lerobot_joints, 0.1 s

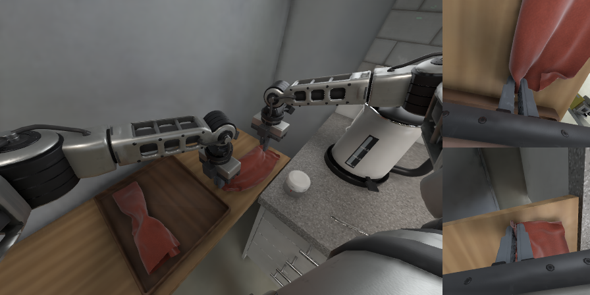R joints 94 59 -114 92 -89 69 -82, 458 -341 13, 0 0 -100, -91 -40 0, 5. L joints 81 -10 -99 75 -97 81 19, 376 -129 13, 0 0 -100, -91 -40 0, 7. Torso joints 477. Base. Head -22 45. Camera 115 -30 442, 66 -27 -71, -37 -93 0
{"right_j1.pos": 93.9, "right_j2.pos": 58.8, "right_j3.pos": -114.2, "right_j4.pos": 91.8, "right_j5.pos": -88.6, "right_j6.pos": 69.2, "right_j7.pos": -81.6, "right_grip.pos": 4, "left_j1.pos": 80.6, "left_j2.pos": -9.9, "left_j3.pos": -98.6, "left_j4.pos": 74.5, "left_j5.pos": -97.3, "left_j6.pos": 81.1, "left_j7.pos": 19.5, "left_grip.pos": 7, "t1.pos": 476.6, "forward.pos": 0.0, "left.pos": 0.0, "turn_left.pos": 0.0, "pan.pos": -22.0, "tilt.pos": 45.0}

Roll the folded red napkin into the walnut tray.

{"right_j1.pos": 93.8, "right_j2.pos": 58.8, "right_j3.pos": -114.2, "right_j4.pos": 91.7, "right_j5.pos": -88.6, "right_j6.pos": 69.0, "right_j7.pos": -81.6, "right_grip.pos": 7, "left_j1.pos": 80.5, "left_j2.pos": -10.0, "left_j3.pos": -98.6, "left_j4.pos": 74.3, "left_j5.pos": -97.3, "left_j6.pos": 81.0, "left_j7.pos": 19.4, "left_grip.pos": 11, "t1.pos": 476.5, "forward.pos": 0.1, "left.pos": 0.0, "turn_left.pos": 0.0, "pan.pos": -22.0, "tilt.pos": 45.0}
